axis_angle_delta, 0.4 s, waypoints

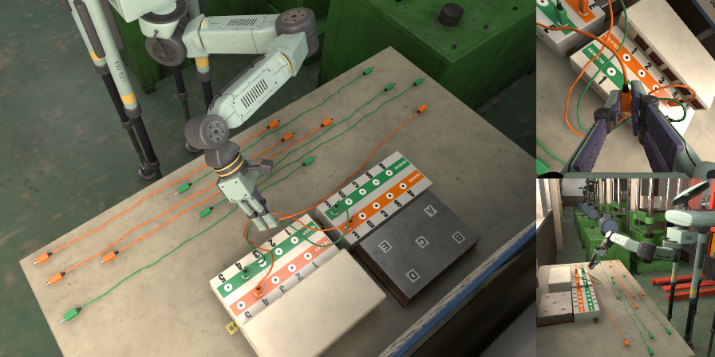R 785 -92 144, 62 15 -77, 62 -70 36, 13. Base. Camera 1114 -344 1009, -41 32 -86, 60 80 1

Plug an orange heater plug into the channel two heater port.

position: 2.9 0.7 0.6; rotation: 0.57 -0.61 -0.56 21.5; gripper: 0.0
